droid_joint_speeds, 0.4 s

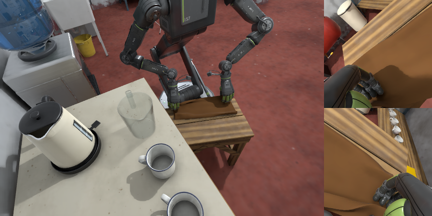R joints -24 32 -40 112 -25 -67 85, 209 -199 501, -11 6 -99, 88 -45 -12, 26, tips 16 28 124, 21 69 125, 4 69 125, -13 70 123, -29 70 111. L joints 44 34 -110 99 2 -54 89, 313 98 498, -12 5 -99, -94 33 13, 24, tips 15 -29 124, 21 -66 125, 4 -69 125, -13 -71 123, -29 -70 111. Torso joints 313. Camera 898 -523 1375, -62 20 -76, 43 90 -12

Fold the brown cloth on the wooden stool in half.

[-0.03, -0.01, -0.01, -0.01, -0.04, 0.01, 0.02, 0.52, -0.001, 0.000, -0.002, 0.000, 0.000, -0.001, 0.000, 0.000, 0.000, 0.000, 0.000, 0.000, 0.004, 0.005, 0.000, -0.02, 0.03, 0.00, 0.03, -0.03, -0.01, 0.01, 0.47, 0.000, -0.001, 0.000, -0.001, -0.028, -0.003, 0.002, -0.020, 0.000, 0.002, 0.005, -0.001, 0.002, -0.008, -0.001, 0.000]
